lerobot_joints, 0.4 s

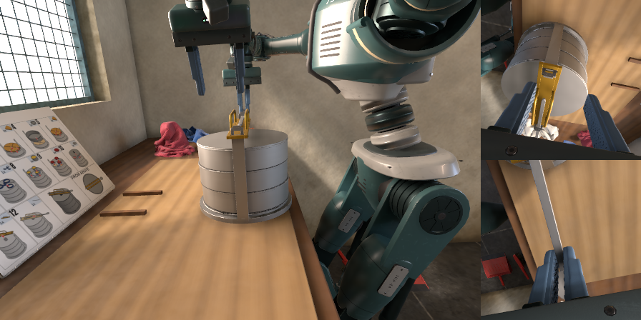R joints 93 50 -88 132 -86 92 -8, 327 -160 216, 0 0 -100, 100 -1 0, 8. L joints 105 74 -89 124 117 -81 -39, 349 218 298, 0 -41 -91, 100 -2 1, 55. Torso joints 428. Base. Camera 292 696 306, 6 -96 -28, -100 -5 -6
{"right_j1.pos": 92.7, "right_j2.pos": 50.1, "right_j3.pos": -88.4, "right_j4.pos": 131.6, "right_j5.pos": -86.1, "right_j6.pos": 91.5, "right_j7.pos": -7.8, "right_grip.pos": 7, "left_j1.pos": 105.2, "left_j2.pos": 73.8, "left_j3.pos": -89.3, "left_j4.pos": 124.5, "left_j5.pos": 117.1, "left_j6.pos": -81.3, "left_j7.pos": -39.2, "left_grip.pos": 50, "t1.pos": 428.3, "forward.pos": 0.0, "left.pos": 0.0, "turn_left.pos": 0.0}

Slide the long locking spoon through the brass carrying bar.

{"right_j1.pos": 92.3, "right_j2.pos": 36.6, "right_j3.pos": -87.9, "right_j4.pos": 127.0, "right_j5.pos": -86.3, "right_j6.pos": 91.3, "right_j7.pos": 1.0, "right_grip.pos": 0, "left_j1.pos": 104.7, "left_j2.pos": 76.5, "left_j3.pos": -88.7, "left_j4.pos": 122.9, "left_j5.pos": 117.5, "left_j6.pos": -83.5, "left_j7.pos": -42.9, "left_grip.pos": 50, "t1.pos": 428.3, "forward.pos": 0.0, "left.pos": 0.0, "turn_left.pos": 0.0}
